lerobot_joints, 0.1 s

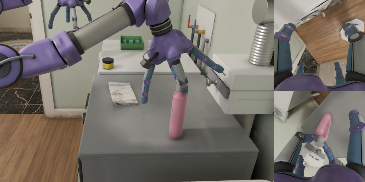R joints 45 40 67 61 -113 -39, 711 -670 189, 35 -21 -91, 52 85 0, 25, tips 0 -22 178, 124 0 173, 0 23 178, -123 0 175. L joints 62 -9 52 56 -154 144, 754 182 195, 0 8 -100, -26 -96 -7, 195, tips 0 110 179, 110 0 179, 0 -110 179, -110 0 179. Camera 151 -1139 529, 56 69 -46, 79 -62 3
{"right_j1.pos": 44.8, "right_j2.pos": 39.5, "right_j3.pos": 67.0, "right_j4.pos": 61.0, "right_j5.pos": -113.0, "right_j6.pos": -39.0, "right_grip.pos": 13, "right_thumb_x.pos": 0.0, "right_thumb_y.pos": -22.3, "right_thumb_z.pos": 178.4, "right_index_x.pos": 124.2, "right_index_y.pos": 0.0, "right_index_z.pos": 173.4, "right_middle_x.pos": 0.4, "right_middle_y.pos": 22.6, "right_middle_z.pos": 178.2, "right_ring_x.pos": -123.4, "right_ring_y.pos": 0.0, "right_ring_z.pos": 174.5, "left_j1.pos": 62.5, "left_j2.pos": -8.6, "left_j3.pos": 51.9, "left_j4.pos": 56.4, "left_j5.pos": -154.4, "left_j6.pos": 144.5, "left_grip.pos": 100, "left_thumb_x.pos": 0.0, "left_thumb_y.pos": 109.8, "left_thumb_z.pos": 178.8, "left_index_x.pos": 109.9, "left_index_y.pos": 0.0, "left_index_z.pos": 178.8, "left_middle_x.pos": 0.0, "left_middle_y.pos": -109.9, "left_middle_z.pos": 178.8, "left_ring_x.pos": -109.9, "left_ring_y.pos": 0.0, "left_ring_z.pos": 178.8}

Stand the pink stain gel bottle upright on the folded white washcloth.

{"right_j1.pos": 44.9, "right_j2.pos": 39.5, "right_j3.pos": 67.1, "right_j4.pos": 61.1, "right_j5.pos": -113.2, "right_j6.pos": -38.8, "right_grip.pos": 5, "right_thumb_x.pos": 0.0, "right_thumb_y.pos": -4.6, "right_thumb_z.pos": 168.4, "right_index_x.pos": 120.9, "right_index_y.pos": 0.0, "right_index_z.pos": 174.7, "right_middle_x.pos": 0.0, "right_middle_y.pos": -2.2, "right_middle_z.pos": 163.4, "right_ring_x.pos": -128.8, "right_ring_y.pos": 0.0, "right_ring_z.pos": 170.9, "left_j1.pos": 62.4, "left_j2.pos": -8.6, "left_j3.pos": 52.0, "left_j4.pos": 56.5, "left_j5.pos": -154.5, "left_j6.pos": 144.5, "left_grip.pos": 100, "left_thumb_x.pos": 0.0, "left_thumb_y.pos": 109.8, "left_thumb_z.pos": 178.8, "left_index_x.pos": 109.9, "left_index_y.pos": 0.0, "left_index_z.pos": 178.8, "left_middle_x.pos": 0.0, "left_middle_y.pos": -109.9, "left_middle_z.pos": 178.8, "left_ring_x.pos": -109.9, "left_ring_y.pos": 0.0, "left_ring_z.pos": 178.8}
